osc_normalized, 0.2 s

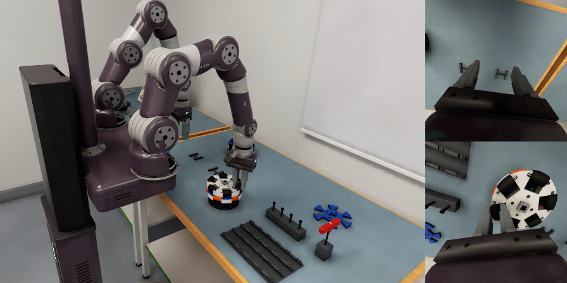R 390 -172 90, -1 0 -100, -50 87 0, 20. L 356 187 163, 0 0 -100, 1 100 0, 70. Base. Camera -246 -859 669, 54 73 -41, 81 -58 4

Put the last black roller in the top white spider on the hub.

[0.000, 0.000, -0.005, 0.000, 0.000, 0.000, 1.00, 0.000, 0.000, 0.000, 0.000, 0.000, 0.000, -0.49, 0.000, 0.000, 0.000]
